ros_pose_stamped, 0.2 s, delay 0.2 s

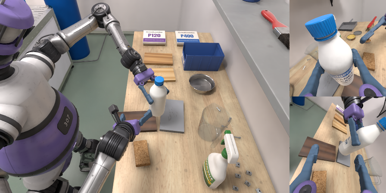R 485 -28 197, 23 85 -48, 94 -6 35, 100. L 574 65 216, 60 -71 -36, -77 -64 0, 71. Camera 532 -440 779, -2 66 -75, 100 3 0
right_pose: {position: {x: 0.4846, y: -0.0283, z: 0.1975}, orientation: {x: -0.562, y: -0.650, z: -0.460, w: 0.222}}
right_gripper: {position: 0.1000}
left_pose: {position: {x: 0.5737, y: 0.0650, z: 0.2165}, orientation: {x: 0.748, y: -0.348, z: 0.513, w: 0.238}}
left_gripper: {position: 0.0713}

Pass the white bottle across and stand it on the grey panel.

right_pose: {position: {x: 0.4922, y: -0.0204, z: 0.1807}, orientation: {x: -0.627, y: -0.532, z: -0.514, w: 0.245}}
left_pose: {position: {x: 0.5732, y: 0.0651, z: 0.2169}, orientation: {x: 0.748, y: -0.348, z: 0.512, w: 0.238}}
left_gripper: {position: 0.0553}
